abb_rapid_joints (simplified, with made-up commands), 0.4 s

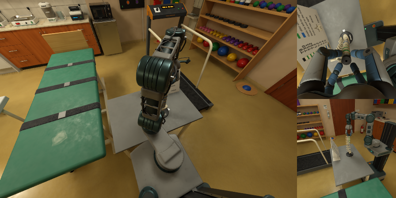R joints -11 55 -5 100 0 85 -161, 440 -177 415, 0 0 -100, -45 89 0, 41, tips 0 -30 158, 30 0 158, 0 30 157, -30 0 158. Torso joints 592. Base. Head -22 52. Camera 10 135 858, 58 -23 -78, -37 -93 0
MoveAbsJ [-11.4,55.4,-4.9,100.4,0.3,84.5,-161.3], v10, fine, tool0;
g_MoveTo 40.9;
Set_thumb [0.0,-30.0,157.8];
Set_index [29.9,0.0,157.8];
Set_middle [0.0,29.9,157.4];
Set_ring [-30.0,0.0,157.5];
Set_torso [592.1];
Set_base [0.0,0.0,0.0];
Set_head [-21.8,51.5];

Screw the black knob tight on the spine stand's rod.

MoveAbsJ [-11.4,55.4,-4.9,100.4,0.3,84.6,-161.2], v10, fine, tool0;
g_MoveTo 28.7;
Set_thumb [0.0,-22.8,157.8];
Set_index [23.9,0.0,157.8];
Set_middle [0.0,24.9,157.4];
Set_ring [-25.0,0.0,157.5];
